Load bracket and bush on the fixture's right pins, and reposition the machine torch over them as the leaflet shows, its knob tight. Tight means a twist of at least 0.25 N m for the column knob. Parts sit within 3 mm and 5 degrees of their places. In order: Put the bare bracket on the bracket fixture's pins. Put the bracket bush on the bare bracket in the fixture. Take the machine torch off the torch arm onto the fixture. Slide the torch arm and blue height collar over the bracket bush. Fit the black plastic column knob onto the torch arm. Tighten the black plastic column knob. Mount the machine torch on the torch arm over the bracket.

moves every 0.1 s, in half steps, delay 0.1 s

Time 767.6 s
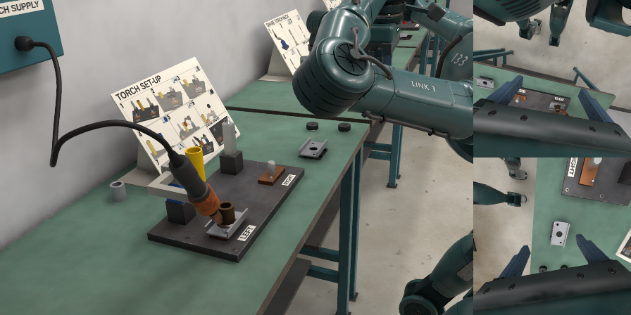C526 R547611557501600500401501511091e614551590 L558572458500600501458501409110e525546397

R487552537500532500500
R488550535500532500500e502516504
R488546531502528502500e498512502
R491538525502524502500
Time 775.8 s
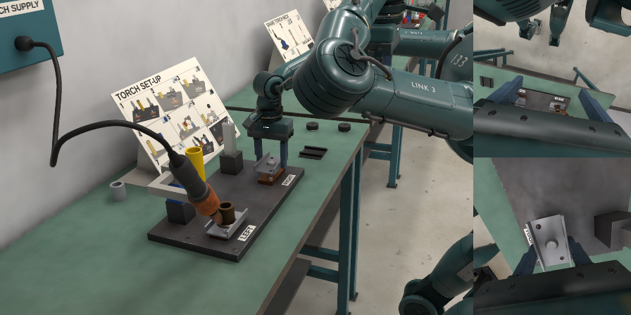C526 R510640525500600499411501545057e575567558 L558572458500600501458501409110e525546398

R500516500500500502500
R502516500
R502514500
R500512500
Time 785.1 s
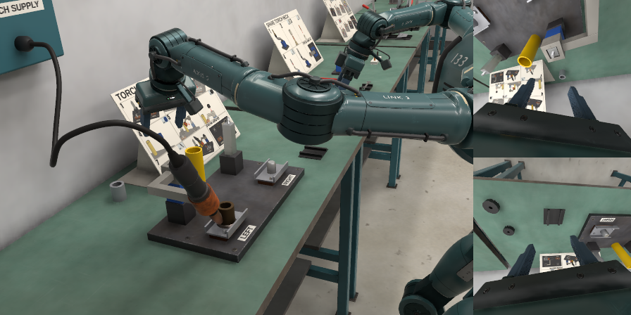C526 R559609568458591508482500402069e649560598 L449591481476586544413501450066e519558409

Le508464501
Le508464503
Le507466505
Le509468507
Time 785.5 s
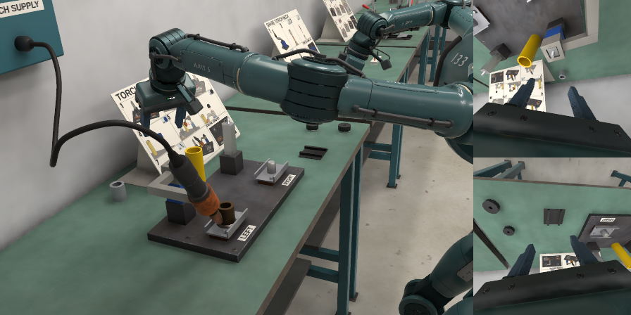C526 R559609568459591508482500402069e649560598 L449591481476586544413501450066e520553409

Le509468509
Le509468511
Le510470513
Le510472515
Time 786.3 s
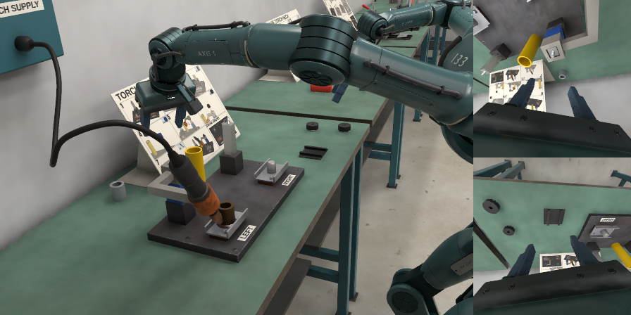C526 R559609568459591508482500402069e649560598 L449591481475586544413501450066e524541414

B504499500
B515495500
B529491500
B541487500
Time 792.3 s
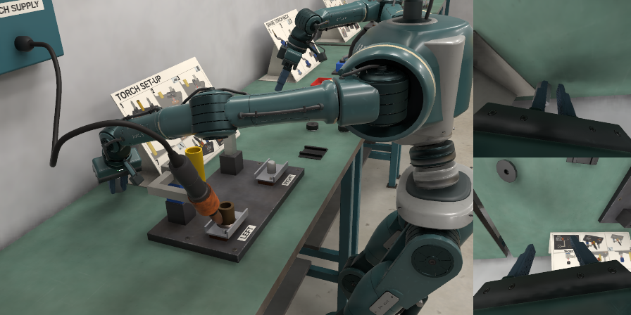C526 R521609602459591508482500402069e612560632 L406646517476587544413501451015e480576454

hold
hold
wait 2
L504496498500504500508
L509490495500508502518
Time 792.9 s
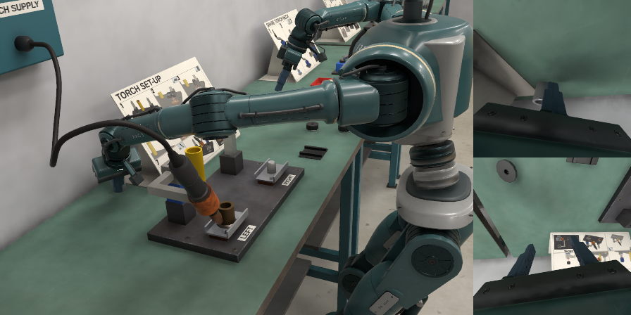C526 R521609602459591508482500402069e612560632 L406646517476587544413501451000e480576454

L511484493502514502500
L515480492502518500522
L519478492502524500500
L523476495504528500513
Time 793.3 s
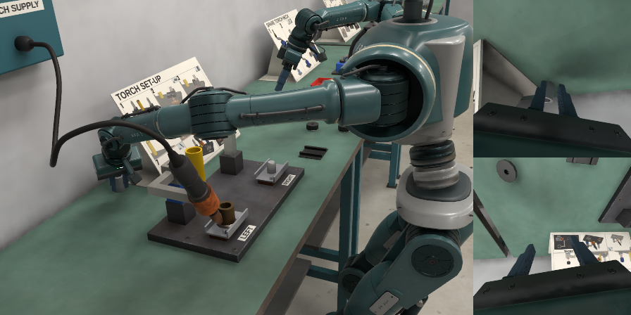C526 R521609602459591508482500402069e612560632 L409643516480586547409501459027e480575450

L523480495504530500500
L522484499504530500506
L520488500504528500500
L520488500504528498507e498502504
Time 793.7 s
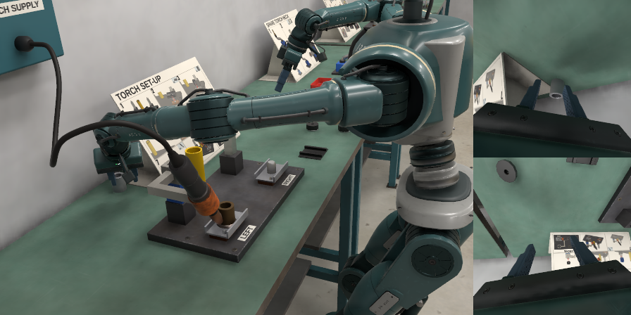C526 R521609602459591508482500402069e612560632 L414638515491584553401501483046e480575445

L520490500502530498500e501500508
L518488502502530500506e501504510
L518488502504530500500e501506510
L518490500504528500505e499504512
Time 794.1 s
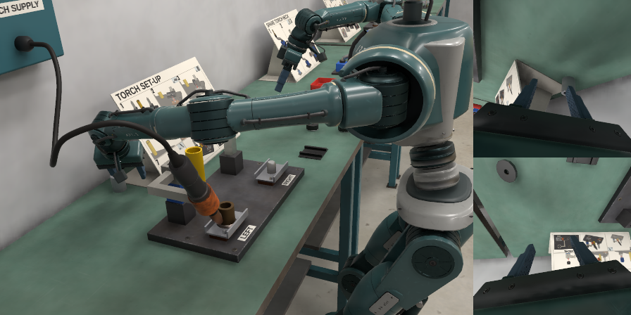C526 R521609602459591508482500402069e612560632 L418635515504583555400501505059e480576447

L516492500504526500500
L514492500502522500500
L510494499500516498500
L506496501500510500500
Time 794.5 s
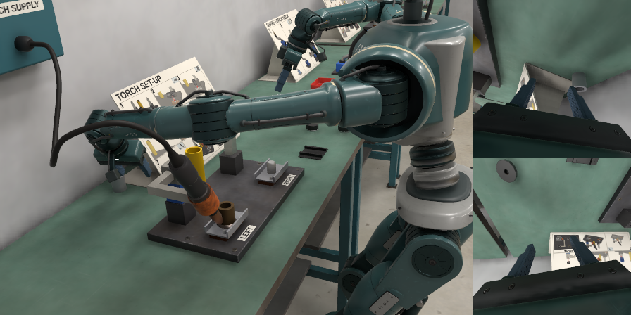C526 R521609602459591508482500402069e612560632 L422633515513582556402501522064e480576449

L504500500
hold
hold
hold
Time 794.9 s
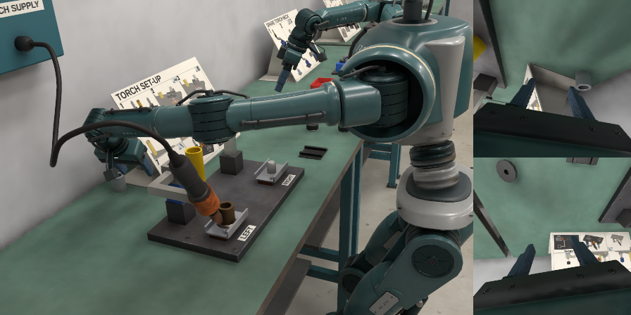C526 R521609602459591508482500402069e612560632 L422633515516582555404501526064e480576450

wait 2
B501500500
B503500500
B504500500
B505500500
B507500500
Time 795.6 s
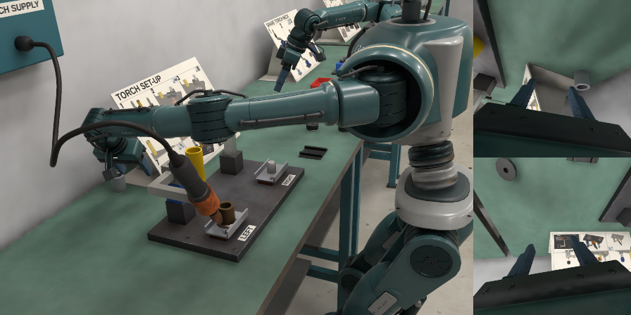C526 R520609603459591508482500402069e610560632 L421633516515582555404501526064e478576450

B508499500
B508499500
B509500500
B509500500
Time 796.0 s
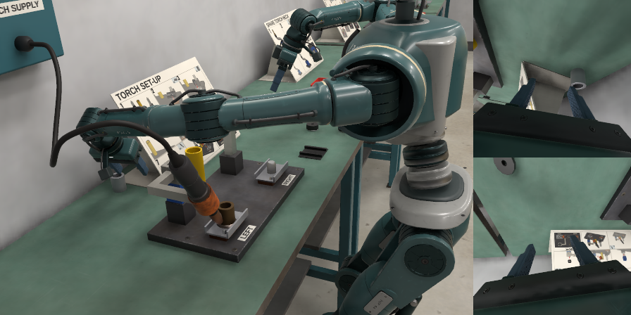C526 R517609604459591508482500402069e608560634 L419633517515582555404501526064e476576452

B510499500
B510499500
B511500500
B510500500
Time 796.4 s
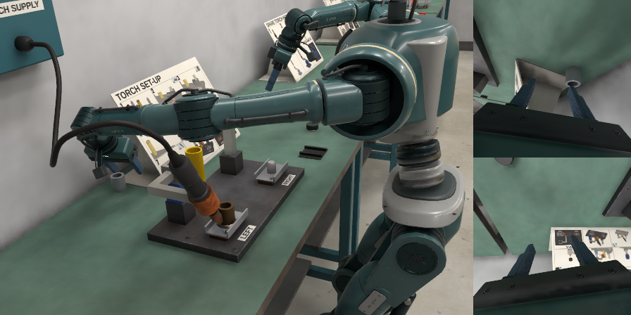C526 R513609606459591508482500402069e604560636 L415633519515582555404501526064e472576454

B510500500
B510499500
B510499500
B509499500
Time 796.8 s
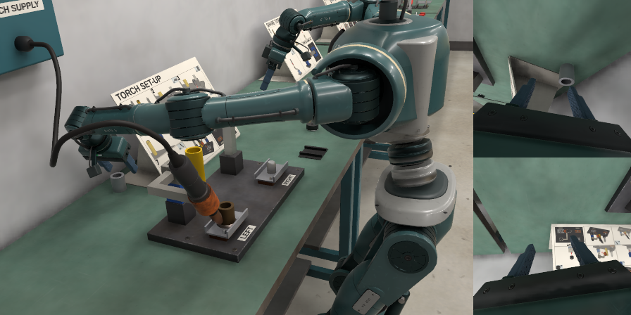C526 R509609608459591508482500402069e600560638 L411633521515582555404501526064e468576456

B508500500
B507500500
B506500500
B505500500
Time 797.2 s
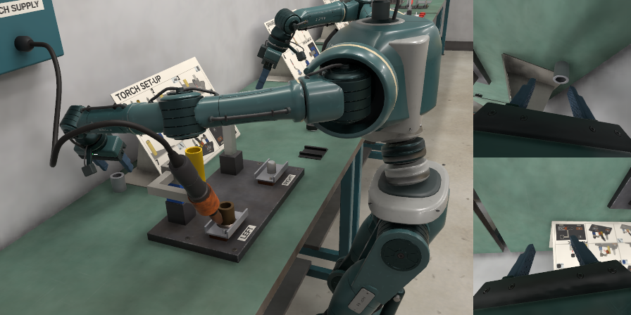C526 R506609610459591508482500402069e597560640 L408633523515582555404501526064e465576457

B504500500
B503500500
hold
hold
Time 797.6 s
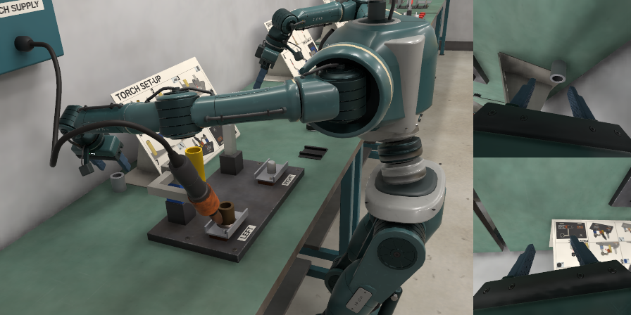C526 R504609611459591508482500402069e595560640 L406633524516582555404501526064e463576458

hold
hold
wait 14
L500504502500498500500
L499508506500494500500
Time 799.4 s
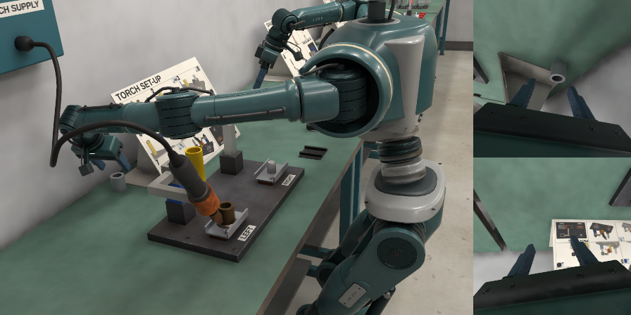C526 R504609610459591508482500402069e595560640 L406633524515582555404501526064e463576458

L497516512500488500500
L496524518500484500500
L496530520500482500500
L495534524500482500497
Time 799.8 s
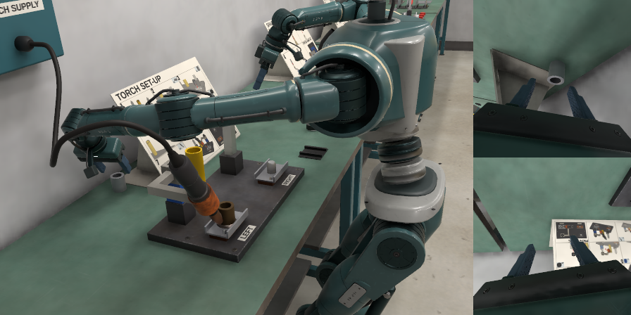C526 R504609610459591508482500402069e595560640 L405637527510582556401501517064e463578458

L497536524500484500500
L499538522500488500500
L500536516
L499528512
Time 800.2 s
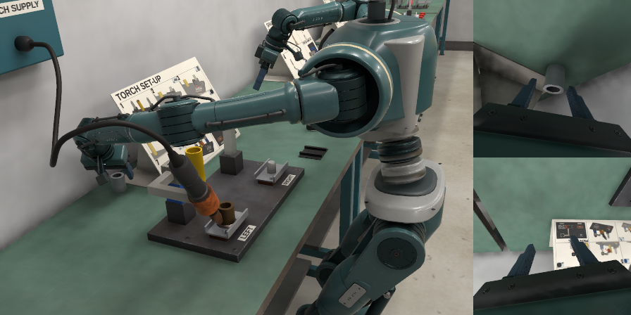C526 R504609611459591508482500402069e595560640 L405644531505582557400501507061e464581460

L499520508
L499512508
L500506504
hold
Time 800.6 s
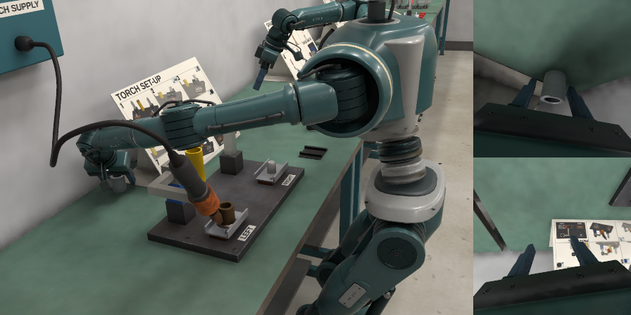C526 R504609611459591508482500402069e595560640 L404649533504582557400501506061e464585464

hold
hold
L500500500500500500495
hold
hold
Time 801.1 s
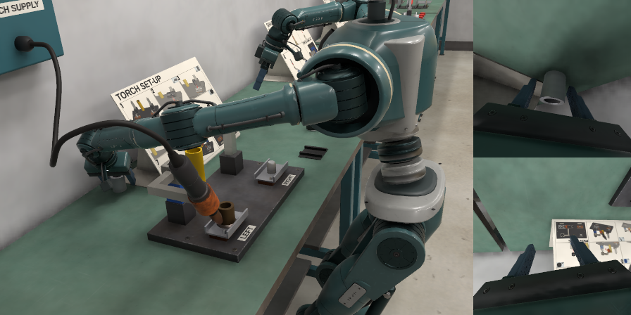C526 R504609610459591508482500402069e595560640 L405649533504582557400501506056e464585463

L500500500500500500495
hold
L500500500500500500495
hold
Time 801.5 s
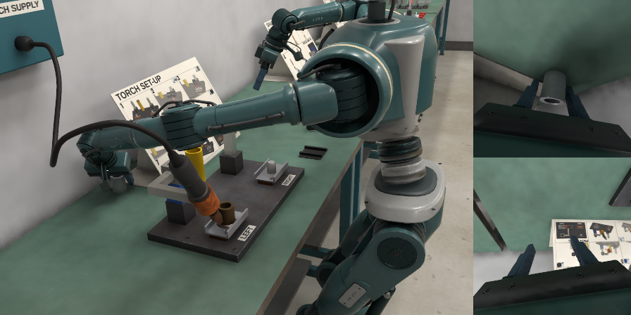C526 R504609610459591508482500402069e595560640 L405649533504582557400501506047e464585463

L500500500500500500495
hold
L500500500500500500495
hold
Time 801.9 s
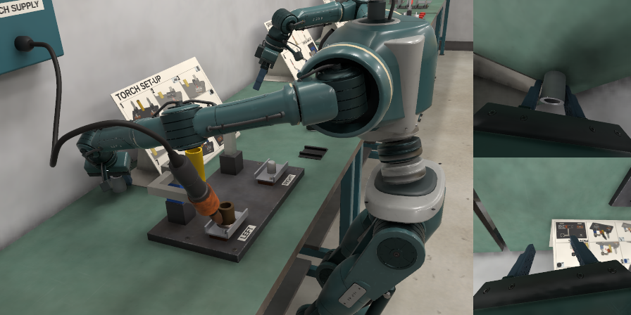C526 R504609610459591508482500402069e595560640 L405649533504582557400501506037e464585463

L500500500500500500495
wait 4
L500492500
L500482498
L500468496
L501458494e498468480
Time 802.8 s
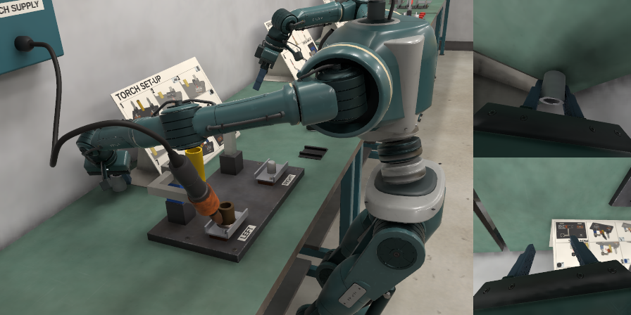C526 R504609611459591508482500402069e595560640 L405648533504582557400501506037e464584463

L499446490e494462481
L497440488
L498440484
L496442483
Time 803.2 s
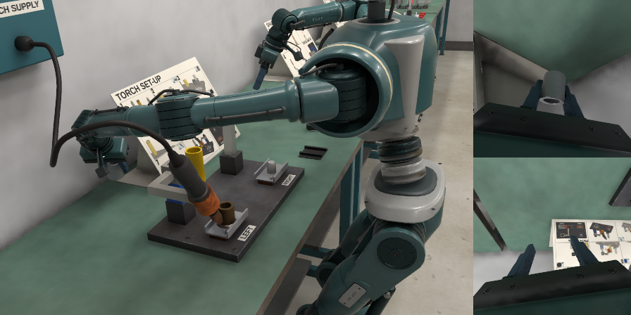C526 R504609611459591508482500402069e595560640 L404637531504582557400501506037e463577458

L496448485
L497454492
L499466494
L500478496
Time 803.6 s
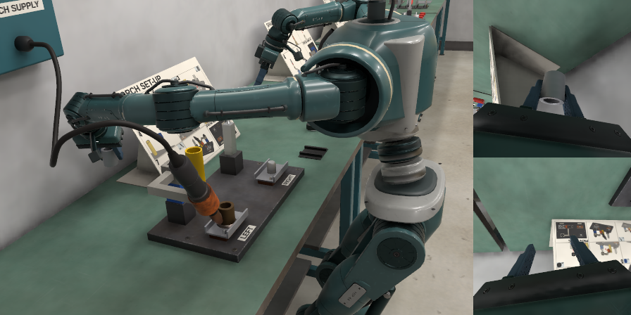C526 R504609610459591508482500402069e595560640 L403625528504582557400501506037e463571454

hold
hold
hold
B496500500
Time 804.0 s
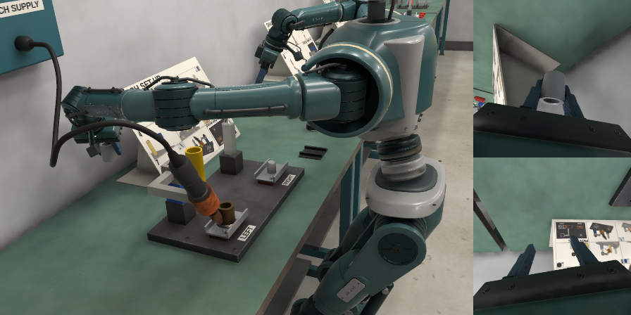C526 R504609610459591508482500402069e595560640 L404623528504582557400501506037e463570454

L500498500 B484500500
B469500500
B456500500
B448500500
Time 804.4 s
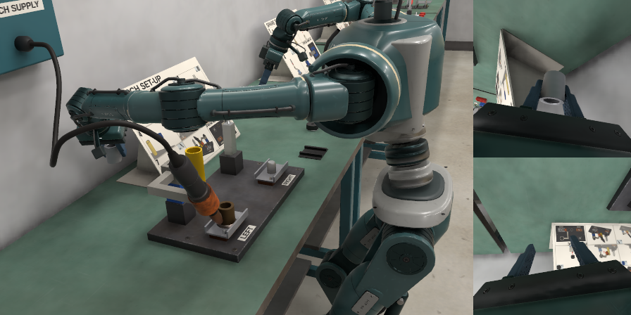C526 R510610608459591507482500402069e601560638 L409624525505582557400501506037e469570451

B446501501
B451501501
B463500500
B479500500
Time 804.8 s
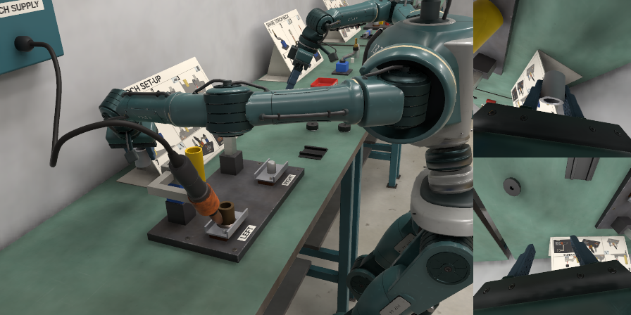C526 R531609598458591508482500402069e622560628 L430623515504582557400501506037e490570441

hold
hold
hold
hold
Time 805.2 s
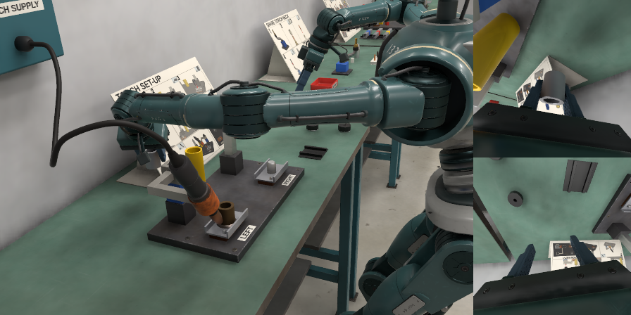C526 R536609596458591508482500402069e627560626 L435623513504582557400501506037e495570439

hold
hold
hold
L502488500
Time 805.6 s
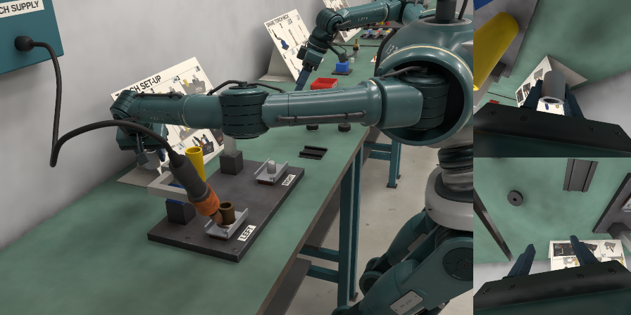C526 R535609596459591508482500402069e626560626 L435623513504582557400501506037e495570439

L504474498
L504456497
L502440496
L508426499
